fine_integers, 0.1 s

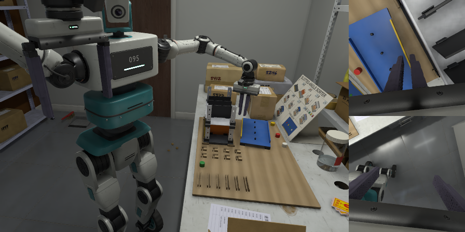R 371 -348 488, 0 0 -100, 0 -100 0, 128. L 363 561 135, -1 -1 -100, -98 -18 1, 15. Base. Camera 833 -583 684, -58 69 -44, 77 64 1
37064,-34750,48848,-31408,14,-10,12800,36304,56101,13548,24010,-20091,-15,1518,0,0,0

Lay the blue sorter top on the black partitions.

37075,-34753,48841,-31416,14,-2,12800,36061,58249,9785,25730,-18013,-1,1518,-1,1,0
